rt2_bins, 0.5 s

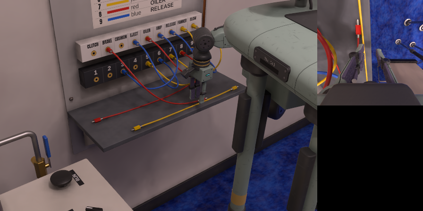R 574 51 857, 7 0 -100, -97 -22 -6, 30. Base. Camera -605 657 1637, 80 -30 -53, -35 -94 -1

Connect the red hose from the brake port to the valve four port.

0 158 109 118 129 128 121 190 128 128 128
